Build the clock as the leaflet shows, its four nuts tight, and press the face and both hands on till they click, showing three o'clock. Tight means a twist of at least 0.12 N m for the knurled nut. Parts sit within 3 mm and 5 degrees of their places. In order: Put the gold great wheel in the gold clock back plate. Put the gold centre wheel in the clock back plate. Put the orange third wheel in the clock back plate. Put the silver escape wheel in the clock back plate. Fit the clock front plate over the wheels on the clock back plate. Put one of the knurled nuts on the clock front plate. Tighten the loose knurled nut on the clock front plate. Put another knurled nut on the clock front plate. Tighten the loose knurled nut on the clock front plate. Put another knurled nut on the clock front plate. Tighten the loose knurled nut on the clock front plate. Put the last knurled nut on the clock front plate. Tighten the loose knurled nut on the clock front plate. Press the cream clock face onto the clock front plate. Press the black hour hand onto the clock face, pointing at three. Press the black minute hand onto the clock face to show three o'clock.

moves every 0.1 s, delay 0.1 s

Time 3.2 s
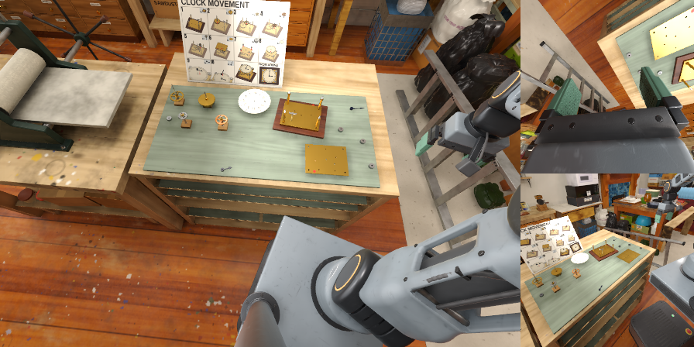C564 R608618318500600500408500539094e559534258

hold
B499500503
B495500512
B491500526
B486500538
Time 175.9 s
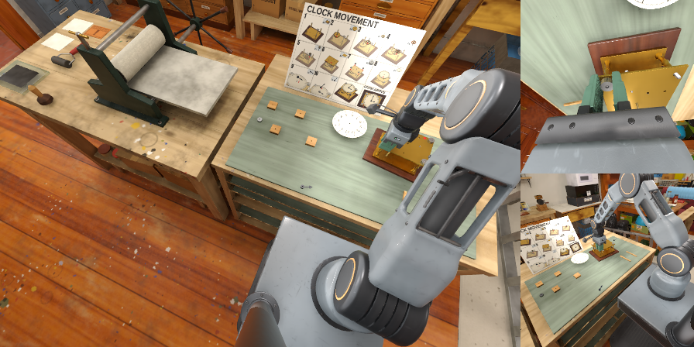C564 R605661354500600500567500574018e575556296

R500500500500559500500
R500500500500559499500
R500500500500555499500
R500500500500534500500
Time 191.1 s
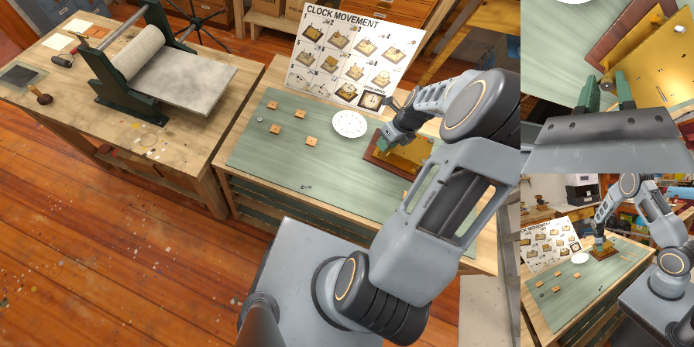C564 R605660355500600500591500541028e574556296

R486489519500480500500
R475496533500466500500
R466501540500457500500
R461504542500452500500
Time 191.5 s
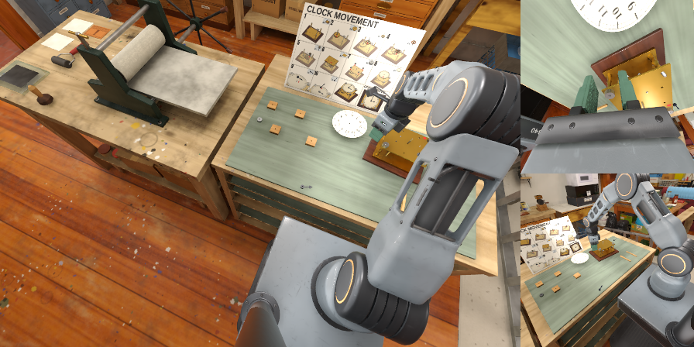C564 R595657367500600500563500577035e570559301

R456506541500451500500
R453507538500451501500
R451507534500452501500
R450508530500453500500
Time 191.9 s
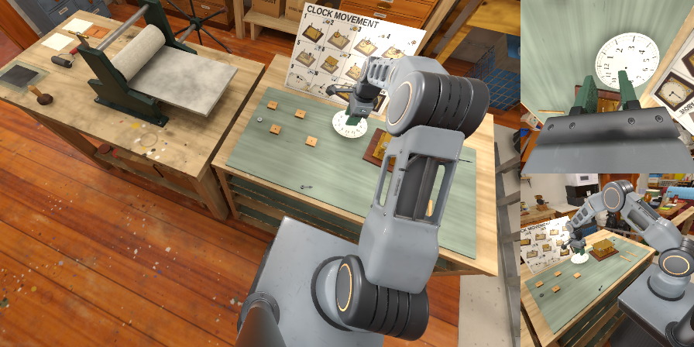C564 R574660384500600500493500600035e561569311

R447509527500453500500
R445510524501453501500
R444510520501453501500
R444510516500454500500
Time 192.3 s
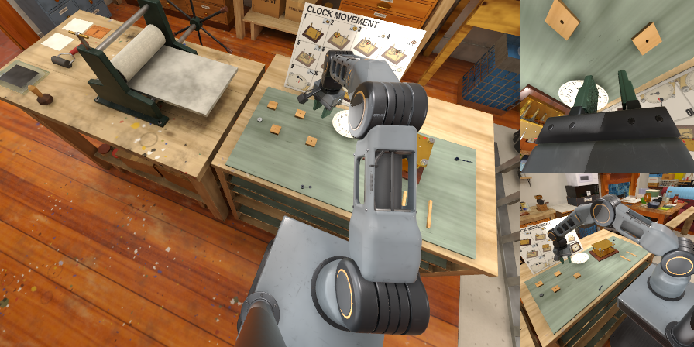C564 R550664395500600500429500570035e549579317

R443511512500454500500
R442511509500454501500
R441511506500455501500
R442511502500456500500
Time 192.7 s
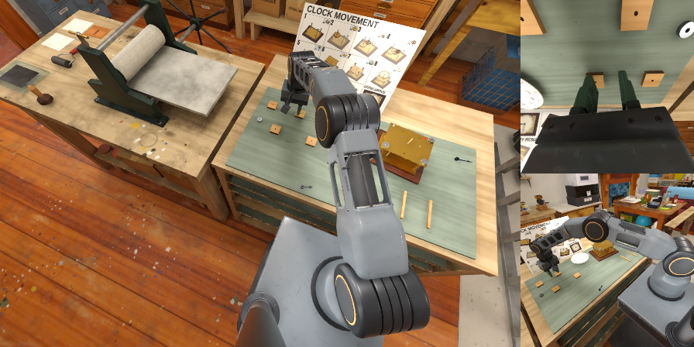C564 R524669399500600499400500507035e537590320

R445511498500458500500
R451510496500462501500
R462509496500471501500
R474507496501480500500
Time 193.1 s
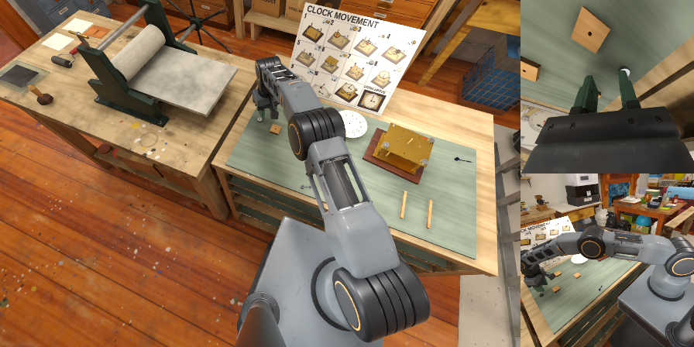C564 R503673398500600499412500453035e526600320

R487504498501490500500
R496501499
hold
hold
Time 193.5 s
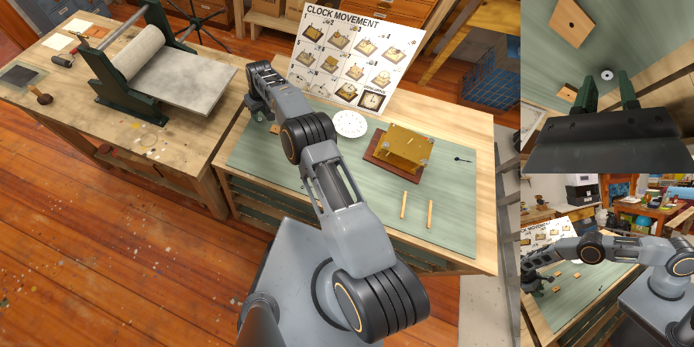C564 R499674397500600500417500445035e524601319

R501506500
R501512500
R500514500
R500511500500500501500
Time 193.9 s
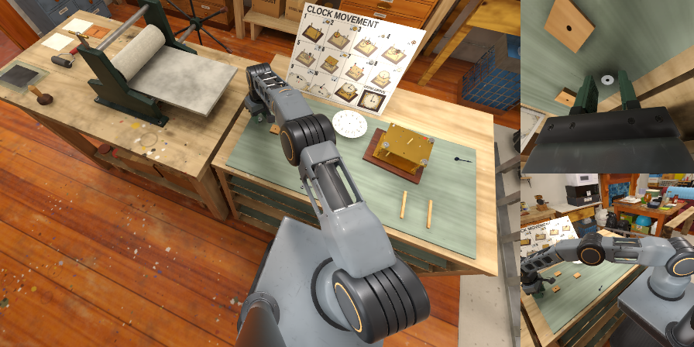C564 R499678397500600500416500445035e524604320

R500507500
hold
hold
R500499500500500500466
hold
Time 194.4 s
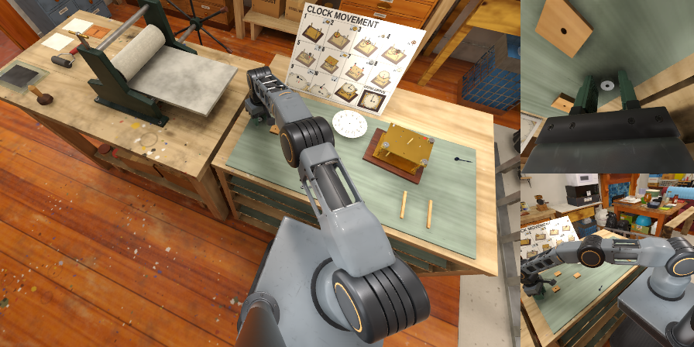C564 R499680397500600500416500445035e524605320

hold
hold
hold
hold
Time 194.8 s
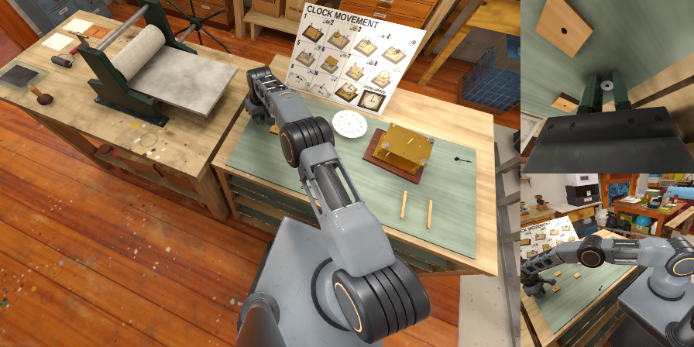C564 R499680397500600500416500445019e524605320

R500499499
R500493500
R500486500
R501484500
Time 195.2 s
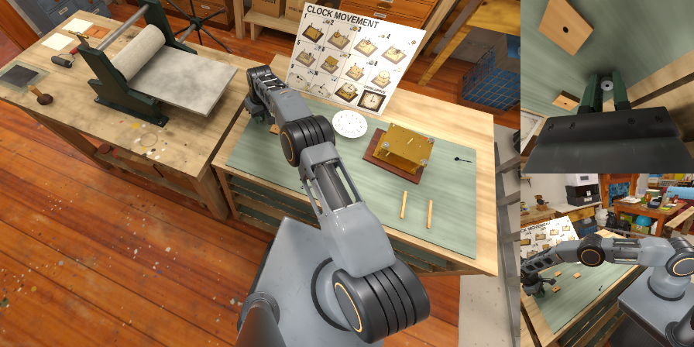C564 R499677397500600500416500445019e524603320

R501486500
R500492500
hold
hold
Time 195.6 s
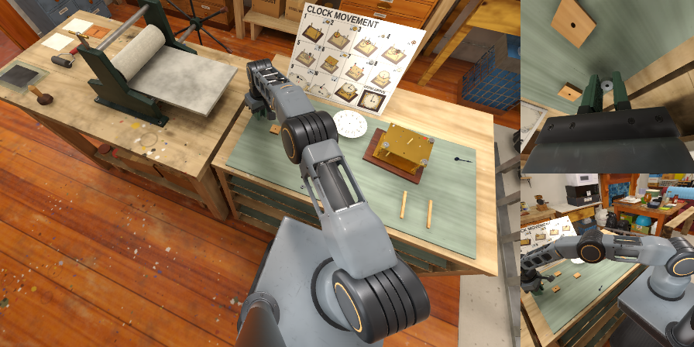C564 R499673397500600500416500445019e525600319

hold
R509498502500496500500
R520495504500491500500
R533493507500486500500
R543492508500482500500
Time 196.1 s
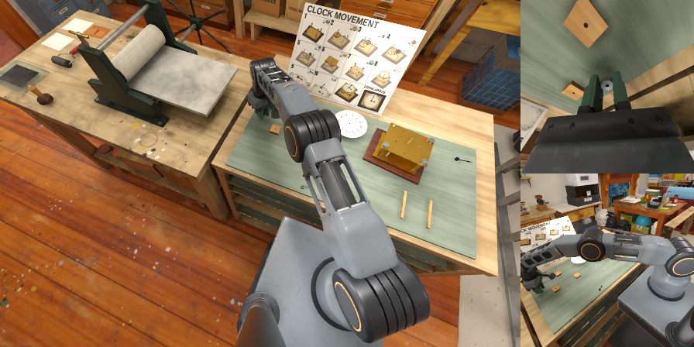C564 R505672398500600500422500437019e529597320

R552490508500479500500
R557490506500477499500
R559490504500475499500
R559490501500475500500
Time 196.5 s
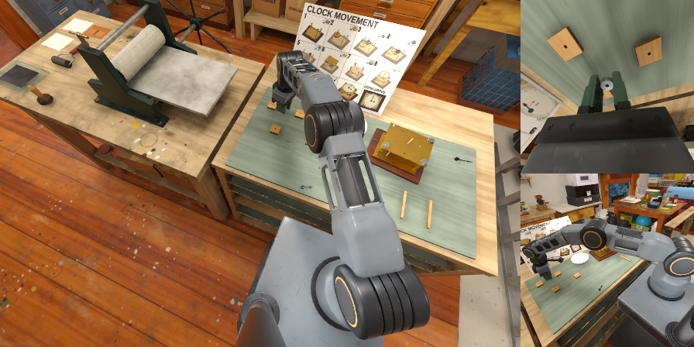C564 R529668401500600500447500415019e540591321

R559490498500475500500
R559490496500475499500
R559491493500475499500
R558491490499474500500
